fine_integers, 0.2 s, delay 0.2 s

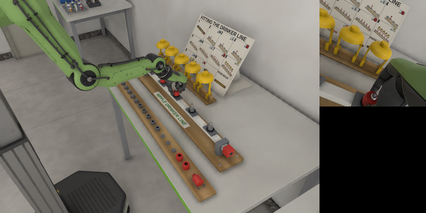R 564 -221 100, 3 11 -99, 95 -31 0, 12, tips 14 28 124, 15 65 126, 7 45 63, -10 43 57. Base. Camera -48 -939 786, 45 63 -63, 78 -62 -7
56388,-22146,9999,-24904,-17990,-1350,1244,1442,2754,12431,1486,6540,12557,675,4455,6348,-1012,4270,5662,0,0,0

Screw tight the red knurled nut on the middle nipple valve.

56331,-22184,10006,-25871,-14821,-3614,0,1639,3712,12180,1585,5597,12309,670,4391,6324,-1009,4195,5635,-1,0,-4
